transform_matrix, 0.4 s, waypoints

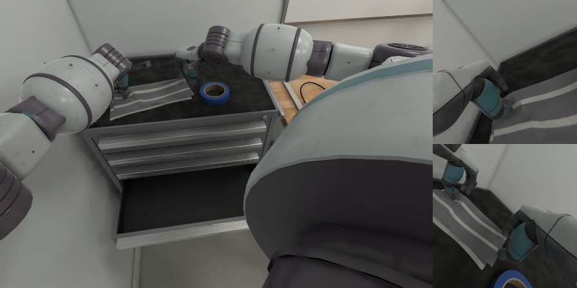R 653 -605 1004, 23 -5 -97, 94 -25 24, 42, tips 21 27 153, 30 89 154, 6 89 154. L 824 -425 989, 22 -7 -97, -91 35 -23, 43, tips 22 -26 153, 30 -89 155, 6 -89 154. Camera 105 -61 1518, 38 -52 -77, -80 -60 0
right matrix: 0.257 0.938 0.234 0.653 0.966 -0.251 -0.054 -0.605 0.008 0.241 -0.971 1.004; gripper: 0.042; thumb: 0.021 0.027 0.153; index: 0.030 0.089 0.154; middle: 0.006 0.089 0.154
left matrix: -0.359 -0.907 0.219 0.824 -0.933 0.353 -0.068 -0.425 -0.015 -0.229 -0.973 0.989; gripper: 0.043; thumb: 0.022 -0.026 0.153; index: 0.030 -0.089 0.155; middle: 0.006 -0.089 0.154

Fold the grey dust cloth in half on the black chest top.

right matrix: 0.256 0.938 0.234 0.653 0.967 -0.251 -0.054 -0.606 0.008 0.240 -0.971 0.990
left matrix: -0.358 -0.906 0.224 0.825 -0.933 0.352 -0.069 -0.425 -0.016 -0.234 -0.972 0.984; gripper: 0.044; thumb: 0.022 -0.025 0.153
